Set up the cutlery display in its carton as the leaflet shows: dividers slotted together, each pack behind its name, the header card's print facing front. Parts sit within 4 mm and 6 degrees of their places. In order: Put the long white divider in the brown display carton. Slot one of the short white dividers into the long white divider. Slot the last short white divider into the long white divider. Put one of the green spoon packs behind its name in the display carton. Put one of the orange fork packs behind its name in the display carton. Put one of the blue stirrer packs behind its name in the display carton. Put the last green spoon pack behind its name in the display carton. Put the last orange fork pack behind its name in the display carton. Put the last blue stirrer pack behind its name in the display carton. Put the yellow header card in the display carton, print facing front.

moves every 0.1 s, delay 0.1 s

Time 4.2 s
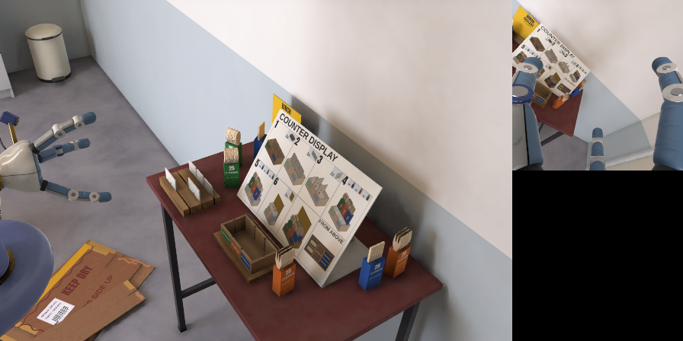C538 R428634432588507547547468418142t500418647i571541647m429541647e324602461

hold
B501497500
B504488500
B508476500
B513464500
B516454500
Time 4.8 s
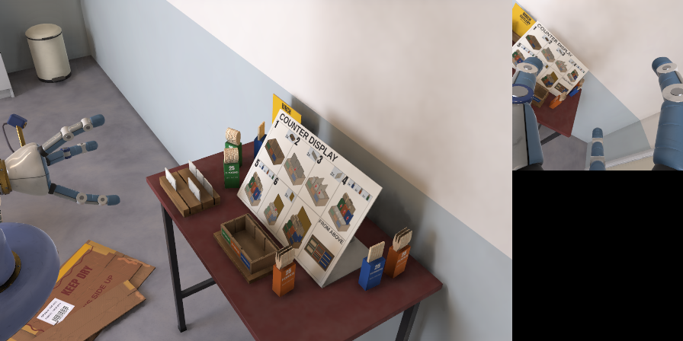C538 R432634430588507547547468418142t500418647i571541647m429541647e328602459

B519446500
B520441500
B522438501
B522438501
B521439500
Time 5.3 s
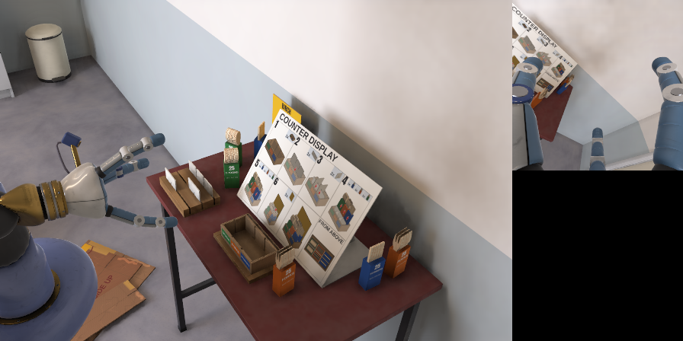C538 R462634415588507547547468418142t500418647i571541647m429541647e355602445

B519445500
B517452500
B513462500
B509473500
B505485500
